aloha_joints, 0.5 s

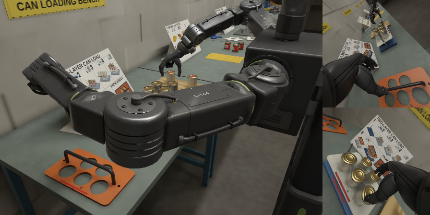R joints 121 57 -125 123 71 -47 51, 494 -170 202, 1 1 -100, 91 41 1, 62, tips 13 2 104, 20 77 105, 5 76 105, -8 34 55, -18 32 50. L joints 99 69 -95 86 124 -72 -57, 517 332 228, 0 -1 -100, -34 94 0, 62, tips 13 -1 104, 18 -76 105, 3 -77 105, -10 -76 102, -23 -78 91. Torso joints 757. Base. Camera 24 726 587, 44 -76 -49, -87 -50 -1
[1.725, 1.202, -1.654, 1.501, 2.157, -1.252, -0.996, 0.77, 0.013, -0.001, 0.104, 0.018, -0.076, 0.105, 0.003, -0.077, 0.105, -0.010, -0.076, 0.102, -0.023, -0.078, 0.091, 2.116, 0.987, -2.174, 2.149, 1.231, -0.814, 0.893, 0.77, 0.013, 0.002, 0.104, 0.020, 0.077, 0.105, 0.005, 0.076, 0.105, -0.008, 0.034, 0.055, -0.018, 0.032, 0.050, 0.757, 0.000, 0.000, 0.000]

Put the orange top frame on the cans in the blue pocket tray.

[1.530, 1.063, -1.648, 1.261, 2.230, -1.334, -1.448, 0.57, 0.013, -0.010, 0.104, 0.018, -0.068, 0.105, 0.003, -0.069, 0.105, -0.010, -0.068, 0.102, -0.023, -0.069, 0.092, 2.161, 1.341, -2.055, 1.971, 1.693, -0.955, 0.055, 0.77, 0.013, 0.002, 0.104, 0.020, 0.077, 0.105, 0.005, 0.077, 0.105, -0.008, 0.034, 0.055, -0.018, 0.032, 0.050, 0.758, 0.000, 0.000, 0.000]
